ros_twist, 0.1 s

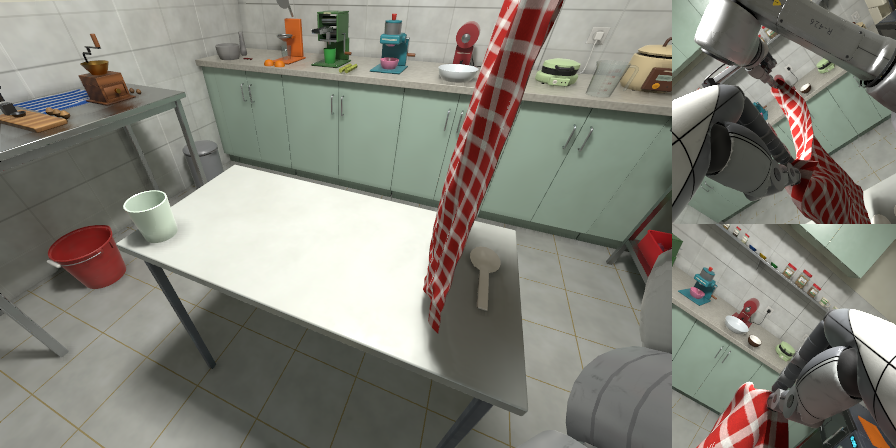R 583 -562 694, 30 -30 -91, 64 -64 42, 0, tips 17 41 134, 18 56 136, 7 48 68, -11 47 60. L 340 -322 693, 25 -24 -94, -66 67 -35, 0, tips 17 -43 134, 18 -57 136, 7 -49 68, -11 -47 60. Head -21 39. Camera 134 -34 534, 72 -28 -63, -36 -93 0

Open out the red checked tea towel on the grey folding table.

right_twist: {linear: {x: -0.012, y: -0.049, z: -0.056}, angular: {x: 0.00, y: 0.00, z: 0.00}}
right_gripper: {position: 0.001}
right_thumb: {thumb_x: 0.000, thumb_y: 0.000, thumb_z: 0.000}
right_index: {index_x: 0.000, index_y: 0.000, index_z: 0.000}
right_middle: {middle_x: 0.000, middle_y: 0.000, middle_z: 0.000}
right_ring: {ring_x: 0.000, ring_y: 0.000, ring_z: 0.000}
left_twist: {linear: {x: -0.047, y: -0.018, z: -0.058}, angular: {x: 0.00, y: 0.00, z: 0.00}}
left_gripper: {position: 0.000}
left_thumb: {thumb_x: 0.000, thumb_y: 0.000, thumb_z: 0.000}
left_index: {index_x: 0.000, index_y: 0.000, index_z: 0.000}
left_middle: {middle_x: 0.000, middle_y: 0.000, middle_z: 0.000}
left_ring: {ring_x: 0.000, ring_y: 0.000, ring_z: 0.000}
head: {pan: 0.00, tilt: 0.00}
